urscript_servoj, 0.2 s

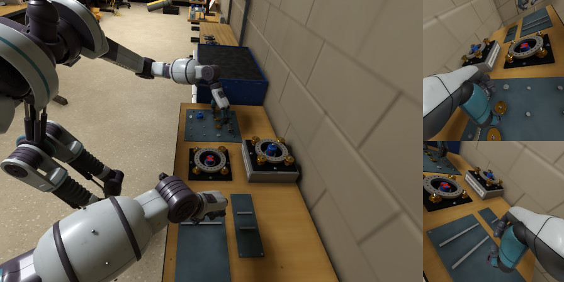R joints 41 74 -31 119 63 -52 14, 607 -364 903, -1 1 -100, 91 42 -1, 10, tips 24 37 133, 26 79 135, 8 54 93. L joints 52 47 -30 103 69 -69 -22, 693 246 870, 1 -1 -100, -61 79 -1, 56, tips 22 -19 153, 34 -96 155, 9 -96 154. Torso joints 481. Base. Camera 548 -707 1554, 9 74 -66, 100 -5 8
servoj([0.7231, 1.2893, -0.5362, 2.0744, 1.1052, -0.9060, 0.2501]) # right
rq_move(235) # right
set_thumb([0.024, 0.037, 0.133]) # right
set_index([0.026, 0.079, 0.135]) # right
set_middle([0.008, 0.054, 0.093]) # right
servoj([0.9065, 0.8250, -0.5260, 1.8052, 1.2075, -1.1967, -0.3907]) # left
rq_move(135) # left
set_thumb([0.022, -0.019, 0.153]) # left
set_index([0.034, -0.096, 0.155]) # left
set_middle([0.009, -0.096, 0.154]) # left
set_torso([0.481])
set_base([0.000, 0.000, 0.0000])

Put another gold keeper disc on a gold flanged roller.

servoj([0.7240, 1.2888, -0.5366, 2.0748, 1.1042, -0.9080, 0.2506]) # right
rq_move(234) # right
set_index([0.026, 0.080, 0.135]) # right
servoj([0.9005, 0.8225, -0.5292, 1.7989, 1.2012, -1.1901, -0.3935]) # left
rq_move(134) # left
set_thumb([0.022, -0.020, 0.153]) # left
set_base([0.000, 0.000, -0.0003])
